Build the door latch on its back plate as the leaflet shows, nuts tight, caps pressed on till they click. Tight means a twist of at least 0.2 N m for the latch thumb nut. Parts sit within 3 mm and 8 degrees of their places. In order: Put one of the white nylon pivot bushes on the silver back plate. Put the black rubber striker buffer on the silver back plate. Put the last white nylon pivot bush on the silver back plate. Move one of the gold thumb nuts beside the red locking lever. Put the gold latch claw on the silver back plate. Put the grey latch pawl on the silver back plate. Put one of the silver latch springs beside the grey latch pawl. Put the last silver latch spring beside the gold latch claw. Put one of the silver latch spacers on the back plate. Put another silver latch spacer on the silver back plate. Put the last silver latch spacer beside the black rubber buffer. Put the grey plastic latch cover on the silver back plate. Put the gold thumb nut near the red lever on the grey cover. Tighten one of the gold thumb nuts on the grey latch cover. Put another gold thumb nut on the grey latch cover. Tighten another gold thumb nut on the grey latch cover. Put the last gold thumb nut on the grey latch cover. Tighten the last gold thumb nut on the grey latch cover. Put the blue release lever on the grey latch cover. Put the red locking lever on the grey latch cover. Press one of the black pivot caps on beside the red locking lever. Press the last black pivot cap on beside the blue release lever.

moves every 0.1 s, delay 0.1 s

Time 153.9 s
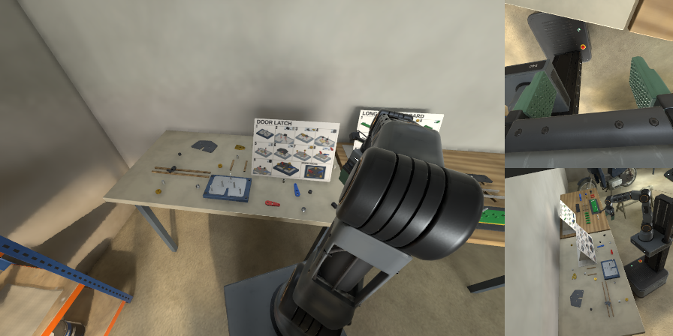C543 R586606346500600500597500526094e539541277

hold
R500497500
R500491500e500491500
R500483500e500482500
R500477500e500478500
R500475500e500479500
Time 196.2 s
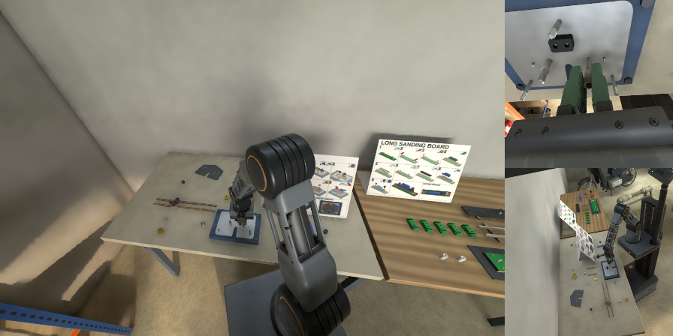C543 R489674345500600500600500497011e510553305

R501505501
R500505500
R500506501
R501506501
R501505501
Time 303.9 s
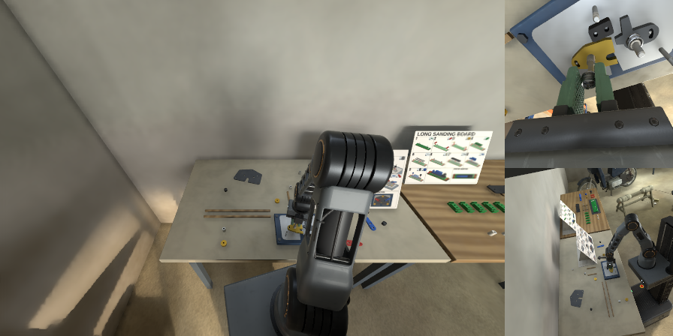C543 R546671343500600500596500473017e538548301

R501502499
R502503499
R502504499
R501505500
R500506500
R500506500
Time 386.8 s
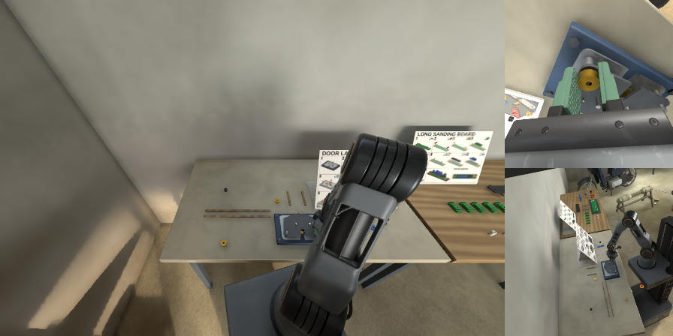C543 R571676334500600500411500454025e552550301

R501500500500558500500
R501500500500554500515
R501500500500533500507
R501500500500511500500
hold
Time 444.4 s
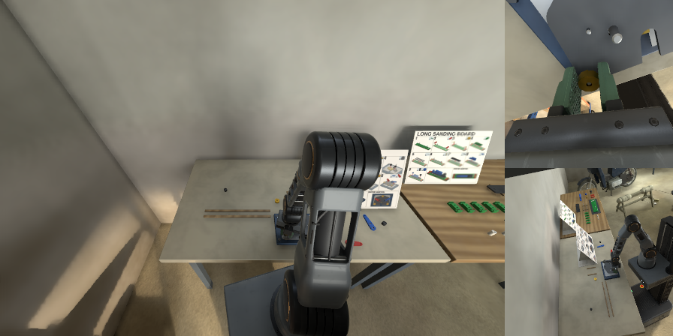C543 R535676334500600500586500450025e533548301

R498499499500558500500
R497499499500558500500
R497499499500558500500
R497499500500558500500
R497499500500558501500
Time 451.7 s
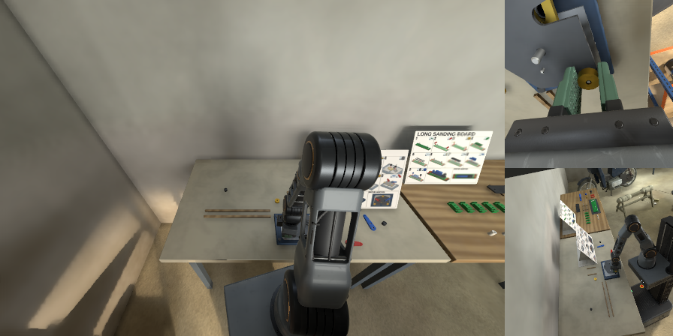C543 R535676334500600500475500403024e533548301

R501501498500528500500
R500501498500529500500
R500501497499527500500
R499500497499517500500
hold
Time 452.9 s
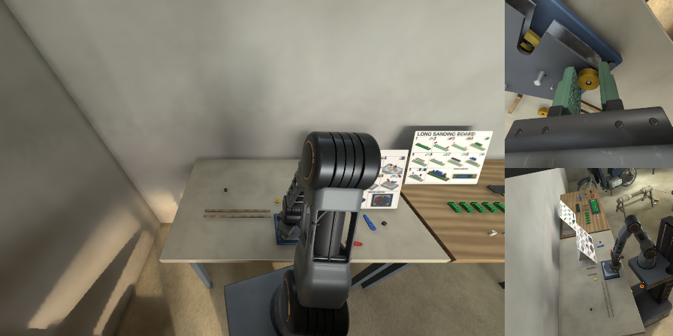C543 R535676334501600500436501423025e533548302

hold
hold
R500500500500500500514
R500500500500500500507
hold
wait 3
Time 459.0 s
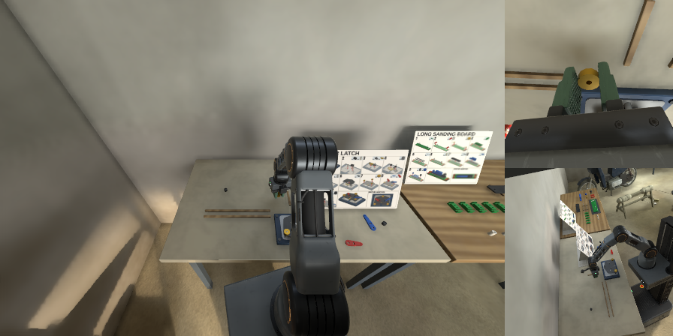C543 R533672381500600500593500538025e532561320

R517490480499462500500
R519495478499462500500
R520498478500461500500
R520499477500461500500
R520500476500463500500
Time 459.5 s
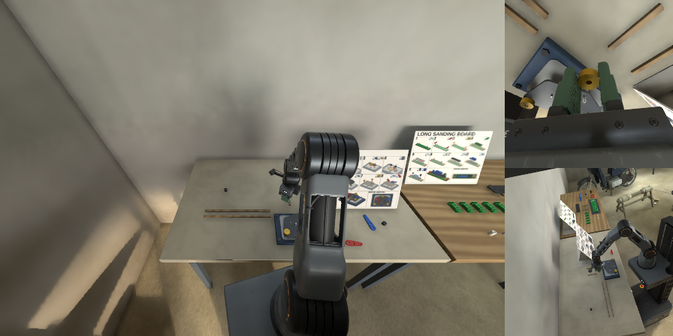C543 R542668370500600500543500590025e537555312

R521500473500472500500
R522500472500483499500
R518502477500491499500
R511504485
R506506493499500500500
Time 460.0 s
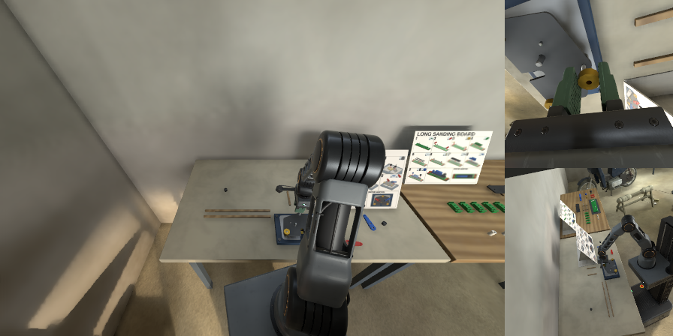C543 R553668357500600500507500600025e541551306

R504506498
R502504500
R500501500
hold
hold
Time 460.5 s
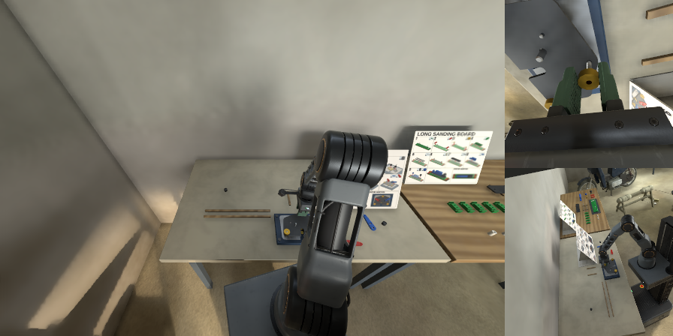C543 R554670356500600500507500600025e542552307

hold
R499503501
R499505501
R499506501
R499505501
R500505500
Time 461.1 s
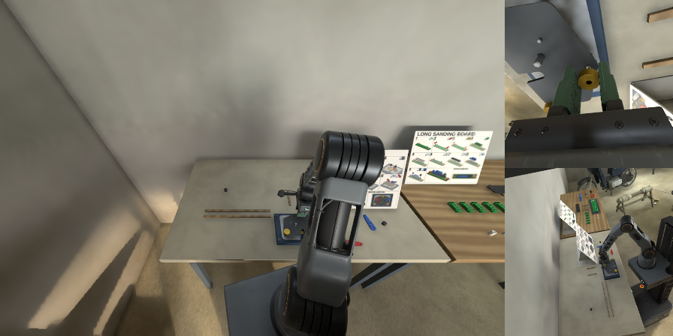C543 R554673356500600499507501600025e542553309

R500505500
R500505500
R500504500
hold
hold
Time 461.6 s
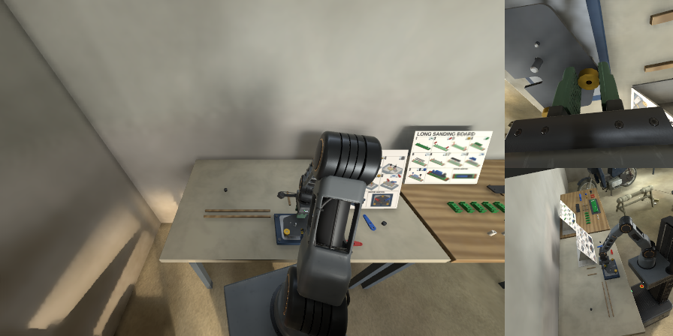C543 R554675356500600500507500600025e542554311

R499501500500523500500
R499501500500547500500
R499502500500555500500
R499502500500555500500
R499502500500555500500
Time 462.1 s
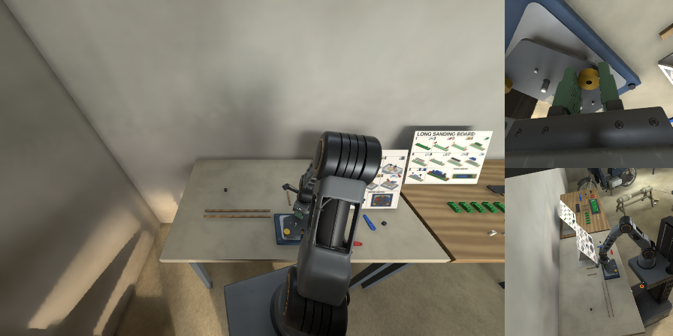C543 R554675356500600500574500567025e542554311

R499502500500555500500
R499502500500556500500
R499502500500556500500
R499502500500556500500
R499501500500556500500
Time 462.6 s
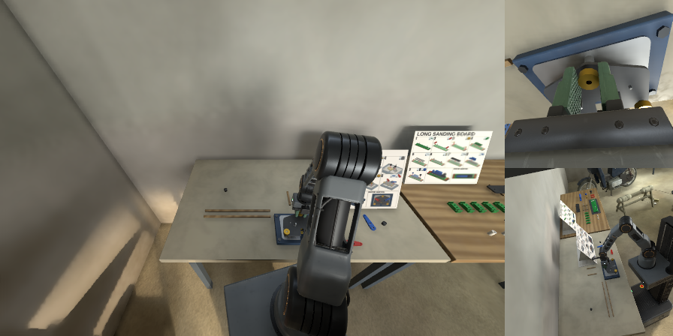C543 R554675356500600500595500469025e542554311

R499501500500555500500
R498502500500555500500
R498502500500556500500
R498502500500556500500
R498502501500555500500
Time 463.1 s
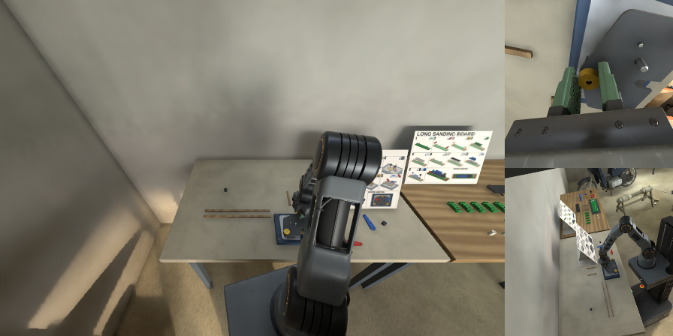C543 R554675356500600500521500402025e542554311

R497502501500555500500
R497502501500556500500
R497503501500556501500
R498503502500555501500
R498503502500555500500
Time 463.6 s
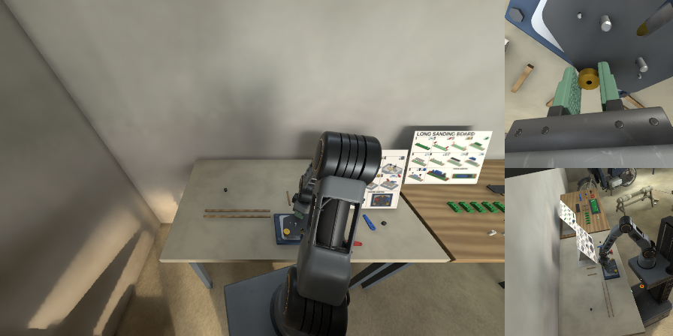C543 R554675356500600500426500433025e542554311

R498502502500556500500
R498502502500552500514
R498502502501532500507
R498502502501511500500
hold
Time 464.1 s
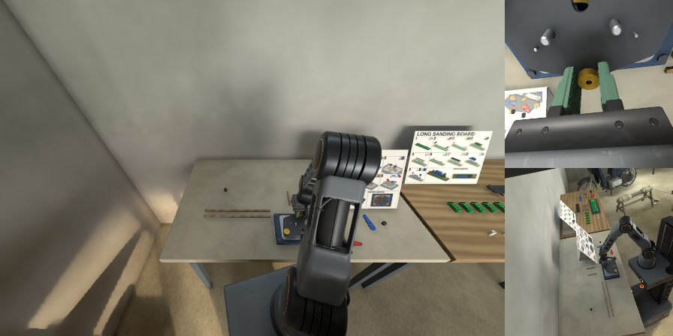C543 R554675356501600500400501498032e542554311

hold
hold
hold
R501500500
hold
R500500500
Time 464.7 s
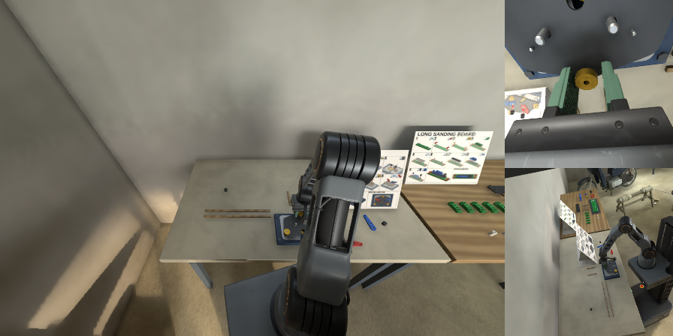C543 R554675356500600500400501498032e542554311

hold
R500500500500496500500
R500500500500476500500
R500500500500454500500
R500500500500444500500
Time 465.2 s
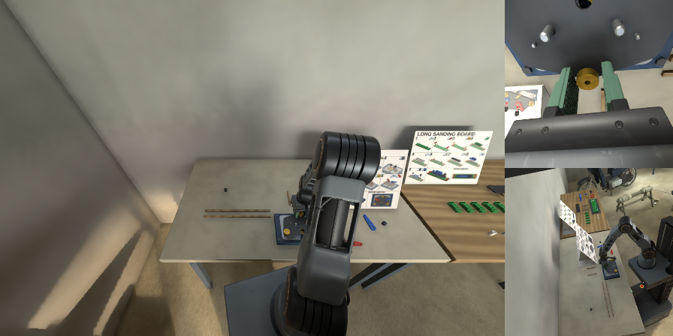C543 R554675356500600500404501472032e542554311

R501500500500442500500
R501500500500442500500
R500500500499442500500
R499500500499442500500
R499500500500442500500
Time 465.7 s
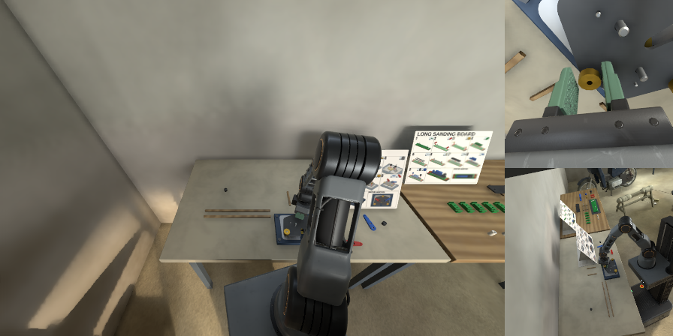C543 R554675356500600500481500402032e543555311

R500500500500442500500
R500501500500442500500
R499501500500442500500
R500500500500442500500
R500500500500442500500
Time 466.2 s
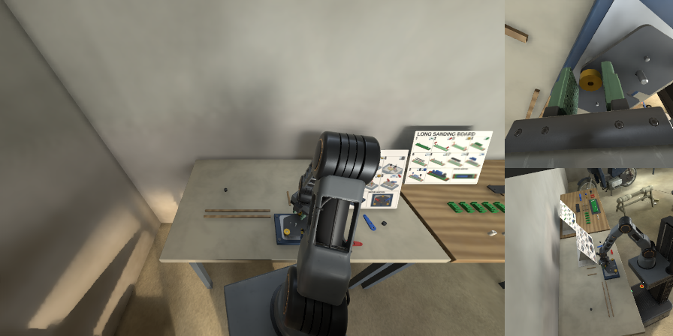C543 R553676356500600500580500439032e542555311

R500500500500442500500
R500500500500442500500
R500500500500442500500
R500500500500442500500
R500500500500442500500
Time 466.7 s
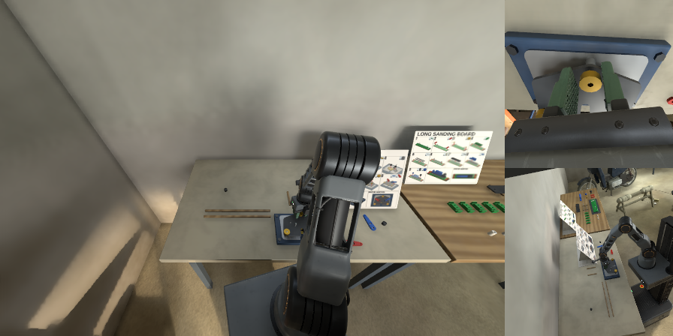C543 R554676356500600500590500544032e543555311

R500500499500442500500
R500500499500443500500
R500500500500442500500
R500500501500442499500
R500500500500442499500
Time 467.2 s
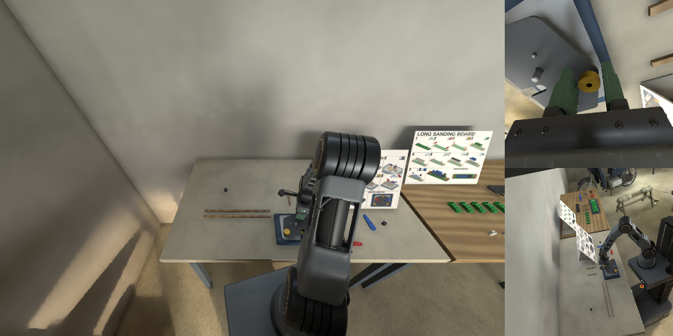C543 R554676356500600500500500600032e542555311

R500500500500442500500
R500500500500442500500
R501500500500446500500
R500500500500467500500
R500499500500489500468
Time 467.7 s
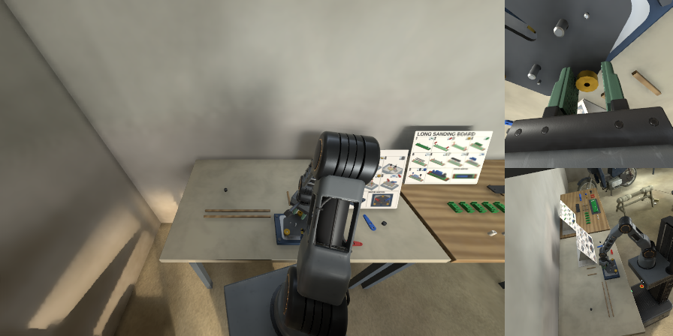C543 R554676356500600500414500551032e543555311

hold
R500500500
hold
hold
hold
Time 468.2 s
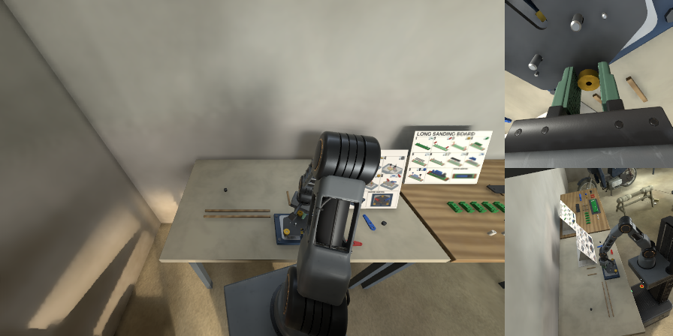C543 R554675356501600500412501548025e542555311

R499500501500504501500
R498500501500525501500
R498500501500547500500
R498500501500556500500
R498500501500558500500
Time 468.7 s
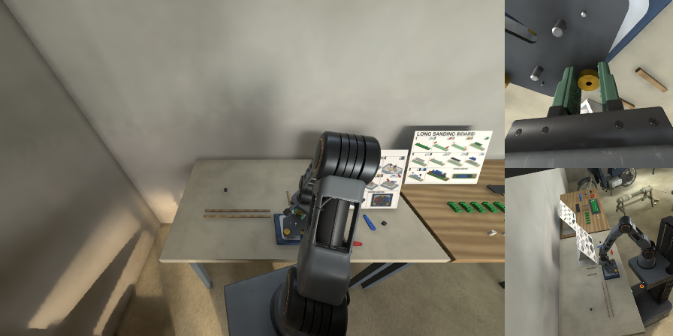C543 R554675356500600499444501583025e542555311

R498500501500559500500
R498500501500559500500
R498500500500559500500
R498500500500559500500
R498500501500559500500
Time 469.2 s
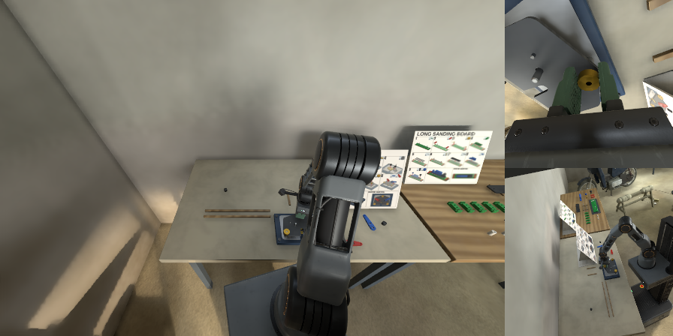C543 R554676356500600500548500587025e542555311

R497500501500559500500
R497500501500559500500
R498500501500559500500
R498500501500559500500
R498500501500559500500
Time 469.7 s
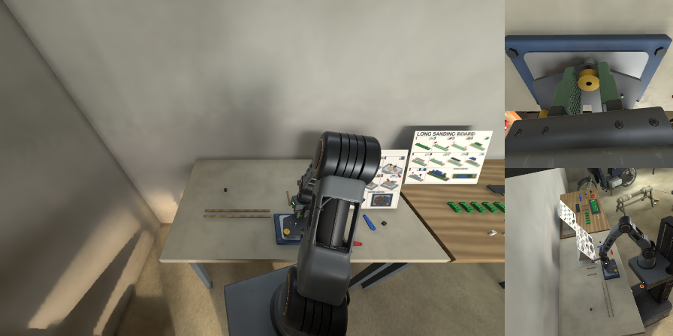C543 R554676356500600500600500495025e543555311

R498500501500559500500
R498500501500558500500
R498500501500558500500
R498500501500559500500
R498500501500559500500
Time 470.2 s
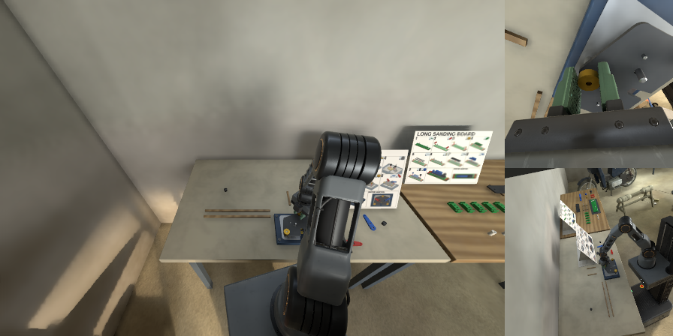C543 R554676356500600500541500409025e542555311

R498499501500559500500
R498499501500559500500
R498499501500559500500
R498499501500559500500
R498500501500559500500
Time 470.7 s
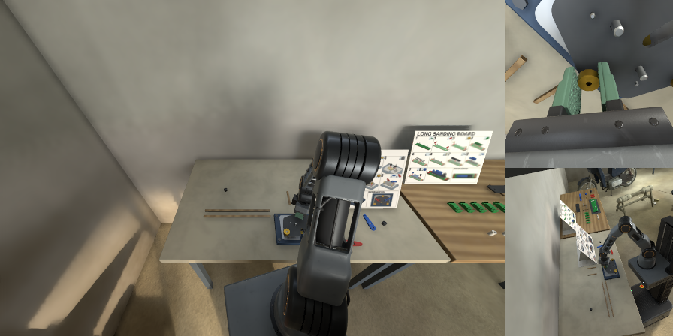C543 R554676356500600500436500423025e542555311

R498499501500559500500
R498499501500554500514
R498499501500534500507
hold
hold
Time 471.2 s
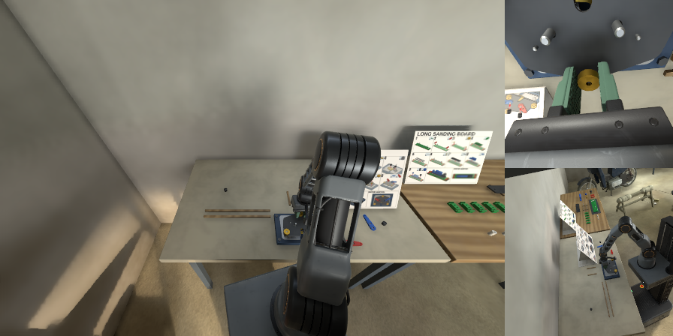C543 R554676356501600500400501497025e542555311

R498499501500501500500
hold
hold
hold
hold
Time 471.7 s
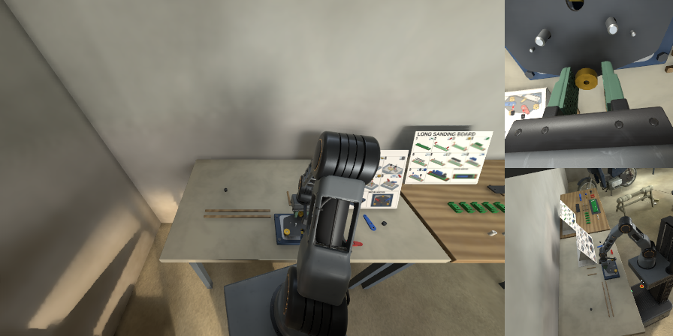C543 R553675356501600500400501498032e542554311

R500500500500475500500
R500500500500451500500
R500500500500443500500
R500500500500442500500
R501500500500442500500
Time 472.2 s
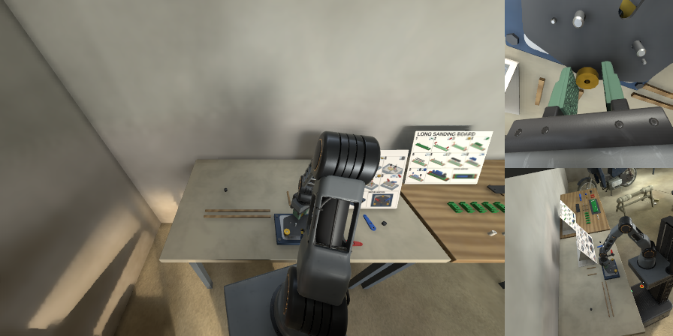C543 R553675356501600500433501426032e542554311

R501500500500442500500
R500500500500442500500
R500500500499442500500
R500500500499442500500
R500501500500442500500
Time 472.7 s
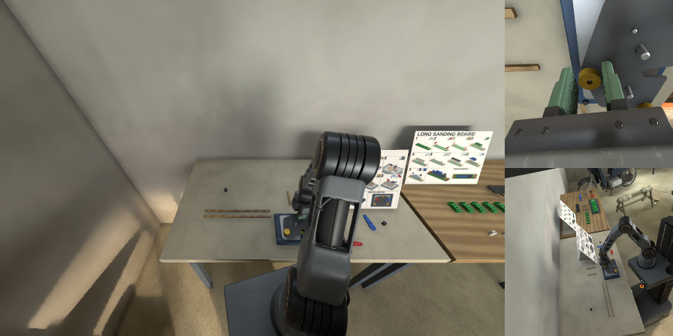C543 R554676356500600500536500407032e542555311

R499500500500442500500
R499500500500442500500
R500500500500442500500
R501500500500442500500
R501500500500442500500
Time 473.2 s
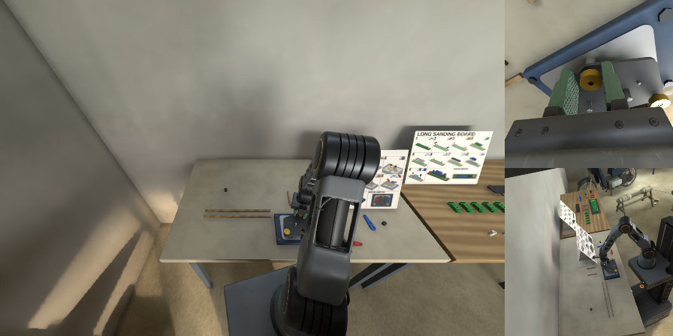C543 R554676356500600500600500491032e543555311

R500500500499442500500
R500500500499442500500
R500500500500443500500
R500501500501443500500
R500500500500442500500
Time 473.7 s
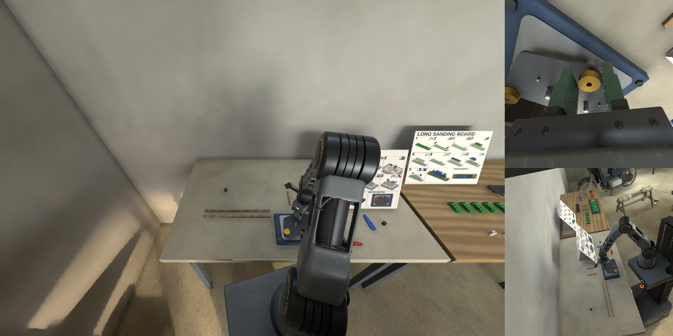C543 R554676356500600500553500585032e543555311

R500500500500442500500
R500500500500442500500
R500500499500442500500
R499500500500442500500
R499500501500442500500
